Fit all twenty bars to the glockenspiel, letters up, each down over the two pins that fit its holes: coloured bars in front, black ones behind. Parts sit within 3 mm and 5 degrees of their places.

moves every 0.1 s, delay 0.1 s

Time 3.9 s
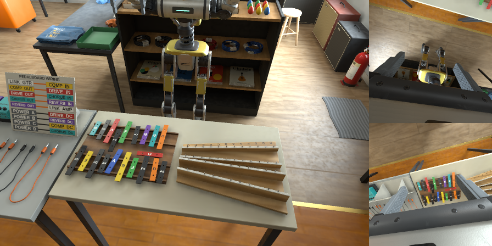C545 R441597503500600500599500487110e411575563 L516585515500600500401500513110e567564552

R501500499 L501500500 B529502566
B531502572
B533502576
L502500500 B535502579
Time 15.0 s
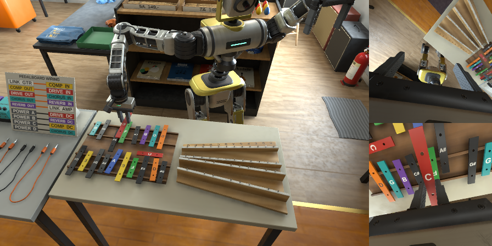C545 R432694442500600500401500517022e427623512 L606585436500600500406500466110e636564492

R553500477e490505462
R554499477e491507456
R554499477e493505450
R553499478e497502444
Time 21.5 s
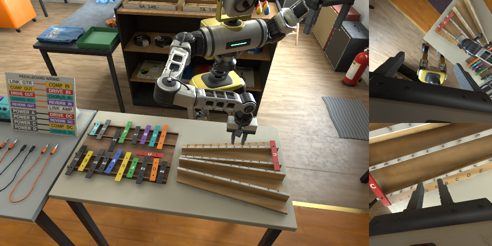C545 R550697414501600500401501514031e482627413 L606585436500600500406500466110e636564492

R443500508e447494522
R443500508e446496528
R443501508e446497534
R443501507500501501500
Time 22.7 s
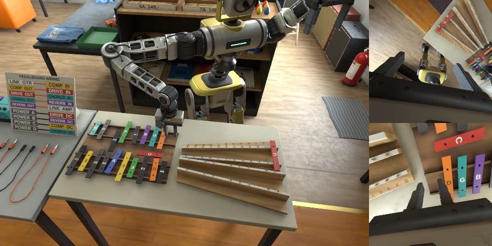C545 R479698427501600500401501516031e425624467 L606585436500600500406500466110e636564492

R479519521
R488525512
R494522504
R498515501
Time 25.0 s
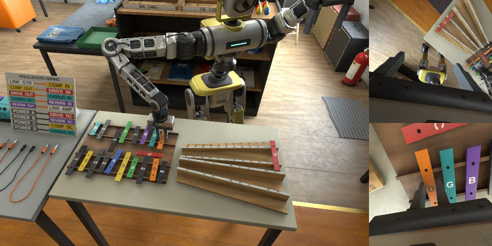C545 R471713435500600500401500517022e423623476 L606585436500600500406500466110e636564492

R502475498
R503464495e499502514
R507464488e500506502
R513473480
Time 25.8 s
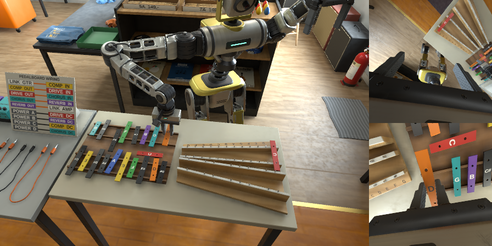C545 R481696424500600500401500516022e425625467 L606585436500600500406500466110e636564492

R553499485
R555500488
R556500490
R556500491500499500500e544497450
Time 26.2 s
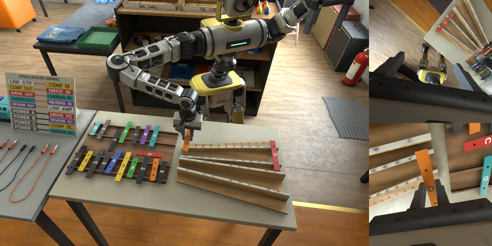C545 R503696418500600500401500516022e437625442 L606585436500600500406500466110e636564492

R555500491
R555499490
R555500490
R556500488499499499500
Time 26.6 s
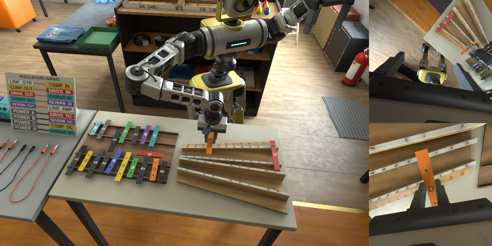C545 R526696414499600500401499515022e457624423 L606585436500600500406500466110e636564492

R556500488
R556500490
R556499491e555500487
R556499490
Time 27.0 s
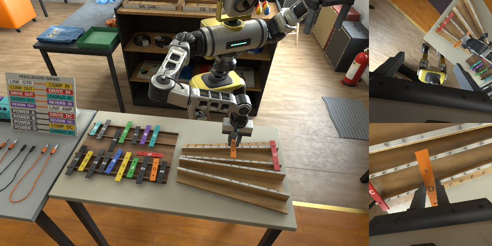C545 R550696409500600500401500514022e480626413 L606585436500600500406500466110e636564492

R554501490
R552503491500499499500
R544507492
R534511492
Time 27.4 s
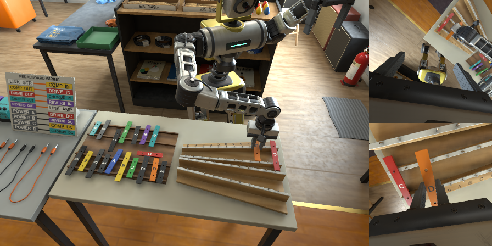C545 R574697406500600500401500514022e503628411 L606585436500600500406500466110e635565492

R521513494
R509514497
R502510499
hold
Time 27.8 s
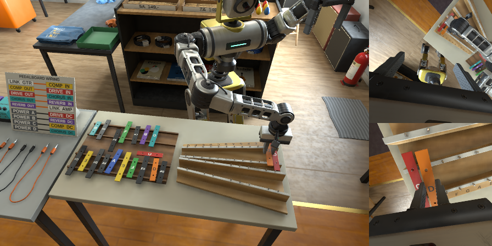C545 R584702404500600500401500514022e514632413 L606585436500600500406500466110e635565492

hold
hold
R498500499
R498500498
R498501499
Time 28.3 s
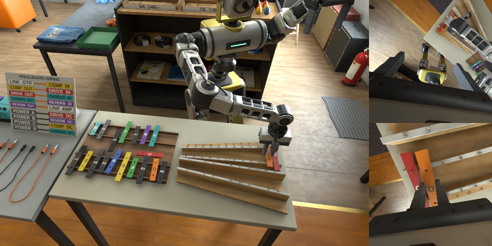C545 R584703404500600500401500514022e514632413 L606585436500600500406500466110e635565492

R499504500
R499506500
R500506500
R500505500
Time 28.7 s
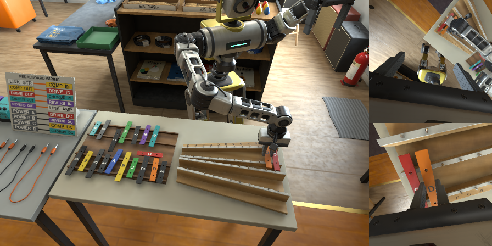C545 R583704403500600500401500514022e514633413 L606585436500600500406500466110e635565492

R500506499
R500505499
R500503499
hold
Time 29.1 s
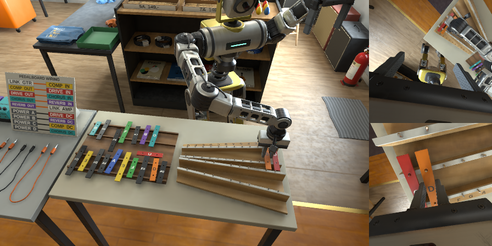C545 R583707403500600500401500513022e514634414 L606585436500600500406500466110e635565492

hold
R499501499500501500514
R499501499500501500504
hold
hold
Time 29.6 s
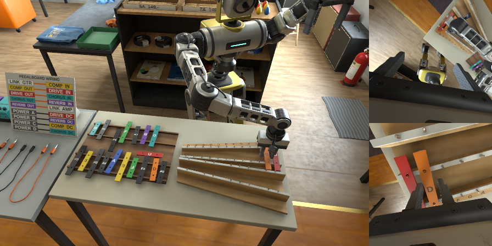C545 R583707403500600500401500514025e514634414 L606585436500600500406500466110e635565492

R501497501
R499488501
R494479499
R484473498
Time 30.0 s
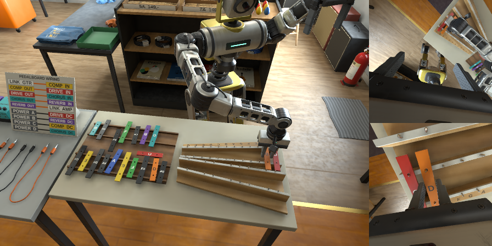C545 R583705403500600500401500514026e514633413 L606585436500600500406500466110e635565492

R471474498500500500506
R457481499
R447490499
R444495497
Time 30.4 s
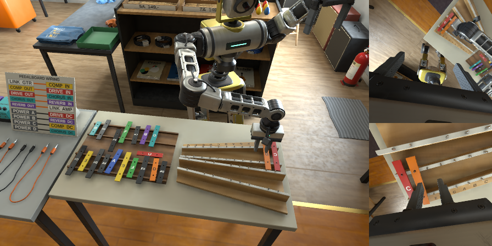C545 R572695402500600500401501514032e501627411 L606585436500600500406500466110e635565492

R443498497e446492507
R443499497
R443500498500500501500
R443501499
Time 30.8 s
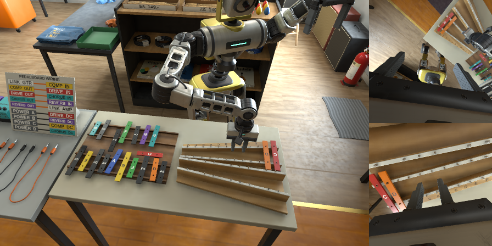C545 R548693401501600500401501514032e477624414 L606585436500600500406500466110e636564492

R444501499
R443501498
R443500497
R443500497500501500500
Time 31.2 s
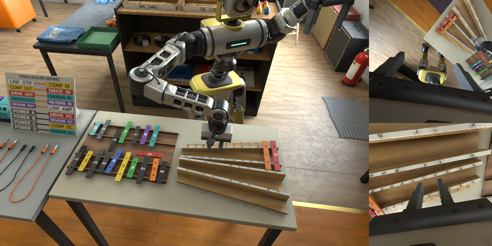C545 R523694400500600500401500514032e456624423 L606585436500600500406500466110e636564492

R443500497
R443500497
R443500496
R443501496
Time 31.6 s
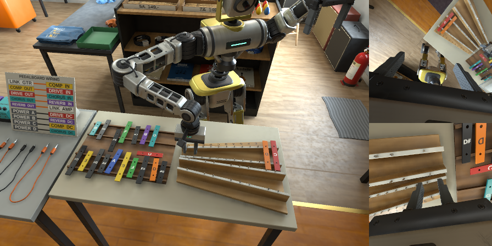C545 R499694399501600499401501515032e440625438 L606585436500600500406500466110e636564492

R443500497
R442500497500501501500
R443499497
R444499498
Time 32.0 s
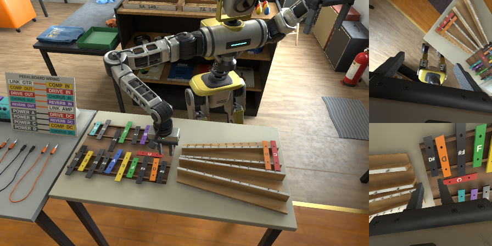C545 R475694397500600500401500516032e430624452 L606585436500600500406500466110e636564492

R444500498
R443503498
R445508498
R450517498
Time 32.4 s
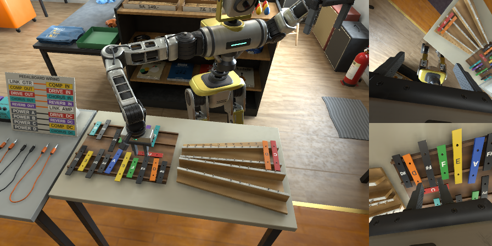C545 R450694396500600500401500516032e426624462 L606585436500600500406500466110e636564492

R461524499
R476529499
R488527499
R495520499
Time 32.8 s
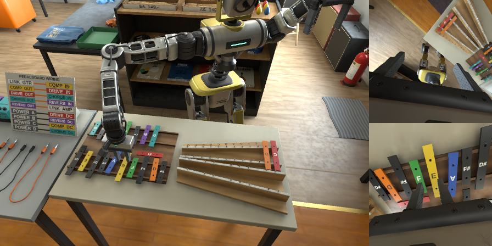C545 R434703395500600500401500516032e426624463 L606585436500600500406500466110e636564492

R497512500
hold
hold
R501500499
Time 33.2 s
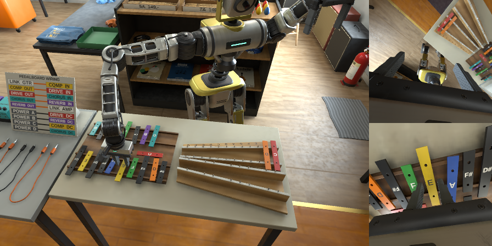C545 R432709395500600500401500516032e427624461 L606585436500600500406500466110e636564492

hold
R500501500
R500504500
R500507500
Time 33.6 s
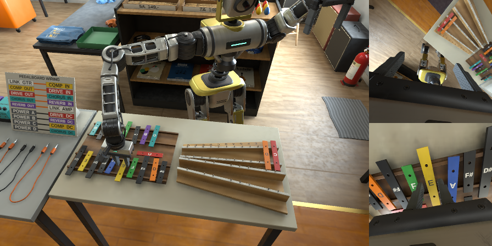C545 R432710395500600499401500516032e427624460 L606585436500600500406500466110e636564492

R501508500
R500507501500501500500
R499505501
R499503500
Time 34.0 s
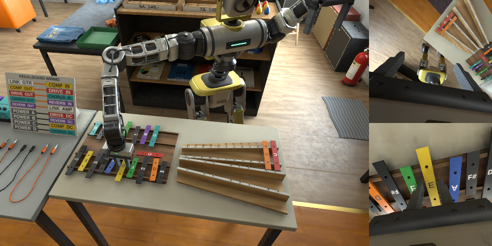C545 R432712395500600499401500516032e427625459 L606585436500600500406500466110e636564492

hold
hold
R500500500500500500469
hold
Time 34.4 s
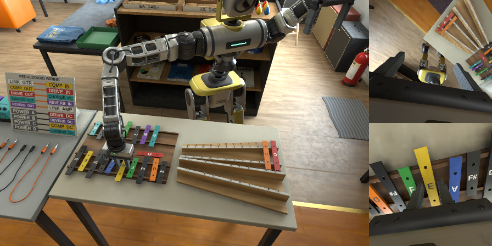C545 R432713395500600500401500517032e427625459 L606585436500600500406500466110e636564492

hold
hold
R500499500
R501493500
R501484499
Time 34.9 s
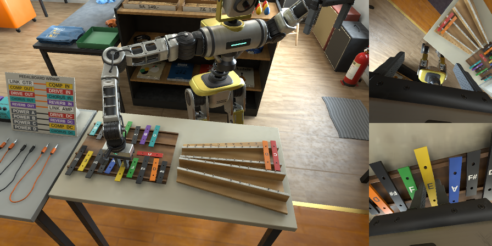C545 R432713395500600500401500517021e427625459 L606585436500600500406500466110e636564492

R506471500
R512462501
R525464502
R538472503
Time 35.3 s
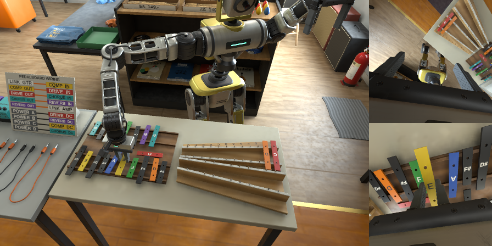C545 R436700395500600499401500517021e426624463 L606585436500600500406500466110e636564492

R548483503501499500500
R552491504
R553498504
R554500504
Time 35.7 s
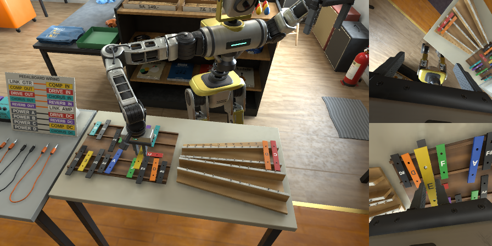C545 R456694397499600500401499516021e426623461 L606585436500600500406500466110e636564492

R554501503
R555502503
R556502504
R557500505500499499500e518503468
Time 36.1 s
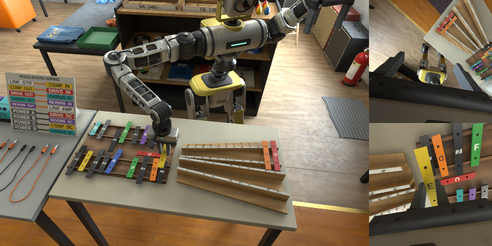C545 R479695398499600500401499516021e430625452 L606585436500600500406500466110e636564492

R556500504e522501466
R555500504
R554501504
R553500503500499500500
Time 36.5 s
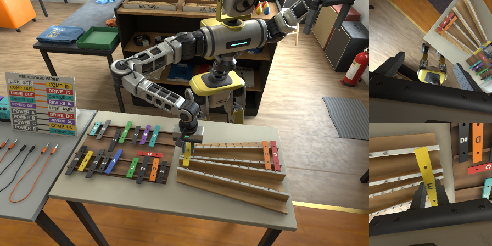C545 R503695401500600500401500515021e440627438 L606585436500600500406500466110e636564492

R553500503
R554499503
R554498503e541502472
R553497504e543500475
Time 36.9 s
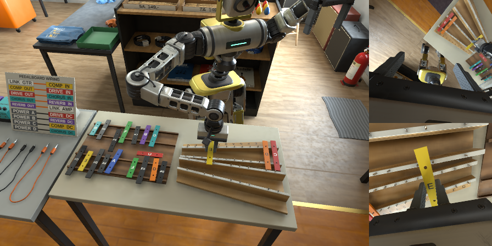C545 R526695402500600500401500514021e455629424 L606585436500600500406500466110e636564492

R553497504e546501478
R554497504
R554498503
R554500502
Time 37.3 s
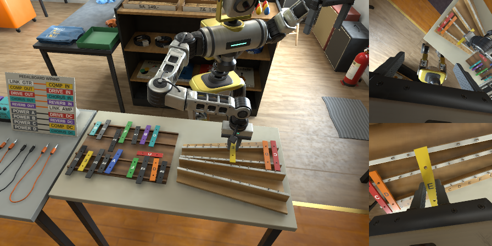C545 R549694404500600500401500515021e475630415 L606585436500600500406500466110e635565492

R552503502
R550507502499499500500
R540512501
R527517500
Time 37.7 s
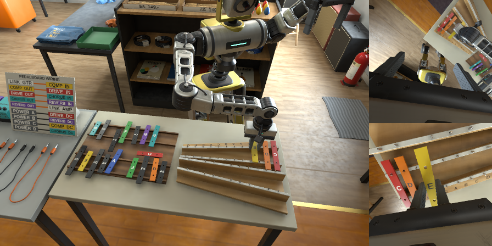C545 R570696405499600500401499514021e497632411 L606585436500600500406500466110e635565492

R513517500500500499500
R504513501
R500507501
R500503500
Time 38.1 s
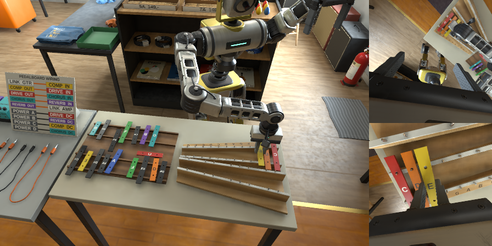C545 R575702405500600500401500514021e505636412 L606585436500600500406500466110e635565492

hold
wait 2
R499499501
R499500501
R499503501
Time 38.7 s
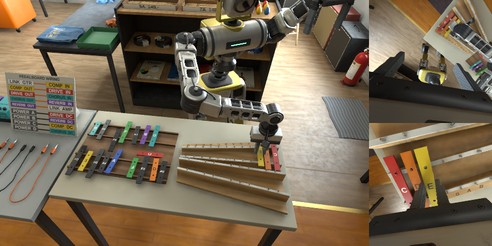C545 R575703406500600500401500514021e505636412 L606585436500600500406500466110e635565492

R500505501
R500506500
R500506500
R499506501
